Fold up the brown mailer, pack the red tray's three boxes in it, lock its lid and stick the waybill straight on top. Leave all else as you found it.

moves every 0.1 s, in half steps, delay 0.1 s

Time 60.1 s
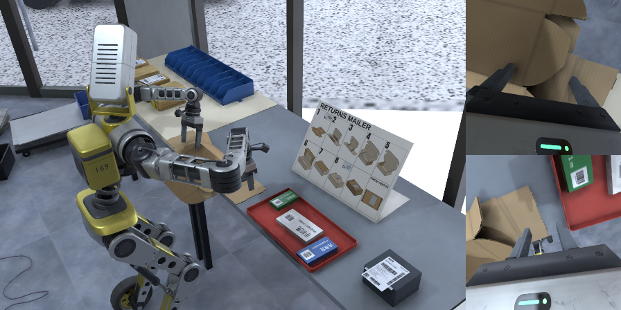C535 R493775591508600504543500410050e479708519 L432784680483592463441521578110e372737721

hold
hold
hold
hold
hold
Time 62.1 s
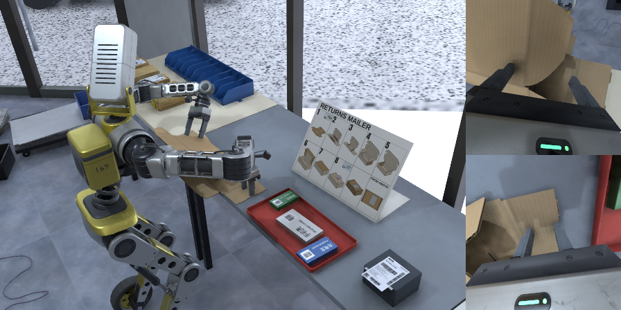C535 R493791602500600500555500416040e486712535 L436775682468576443441531574110e382736718

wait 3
L501502503
hold
hold
L502502501
hold
L502502501499498502500
L501500498497488503500
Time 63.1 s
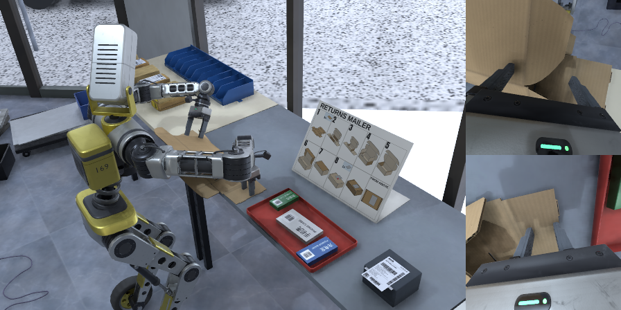C535 R493791602500600500555500416040e486712535 L436776683468576443441531574110e382736718

L500498494492478504500
L498498493490472505500
L497496495490470505500
L497496495490472505500
L500496494487472506500
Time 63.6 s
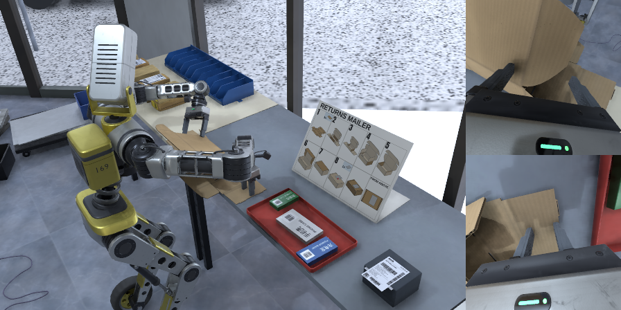C535 R493791602500600500555500416040e486712535 L436775681479570432425534557110e376738719

L502496494485476508500
L507494498481478506500
L509492499480478508500
L509492497480478508500
L511490498480478508500
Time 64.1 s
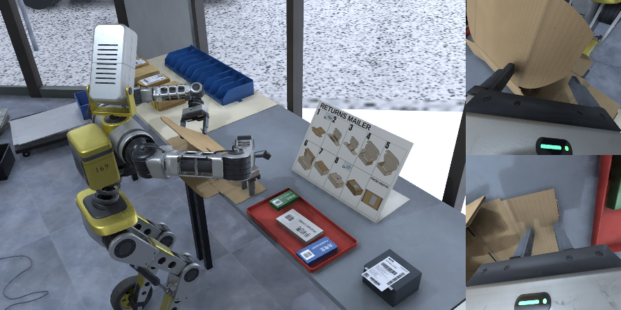C535 R493791602500600500555500416040e486712535 L437773680492557418412535533110e370741720

L513490498482478511500
L513490498483478513500
L513488498483478513500e489500502
L513488498485478514500
L515486501486480516500
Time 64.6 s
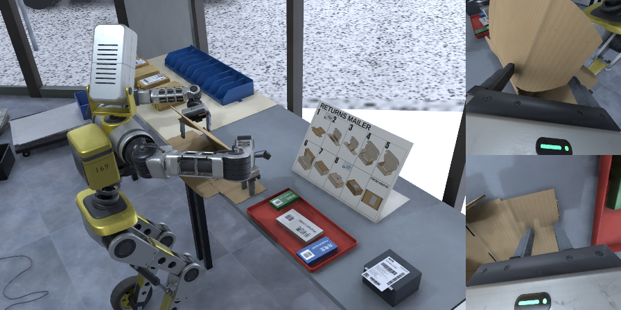C535 R493791602500600500555500416040e486712535 L440770679505542409405529508110e366743720

L515488501485480518500
L518488502483480518500
L518488502483482518500
L520490503483482518500
L522490503483482520500
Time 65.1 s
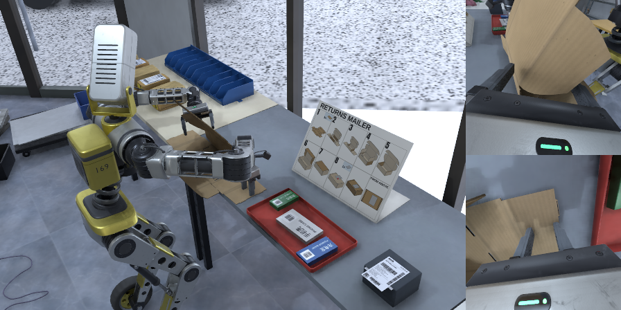C535 R493791602500600500555500416040e486712535 L445767680516531406402512488110e365744720

L521490505483484520500
L523490506485484520500
L523492508485486518500
L517496506490492511500
hold
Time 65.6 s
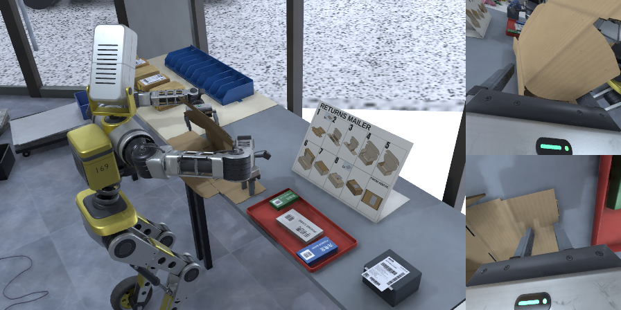C535 R493791602500600500555500416040e486712535 L450764681525520405404493473110e366746719

hold
hold
R501508498505500504500
R501506498510500508500
R501506498512500508500
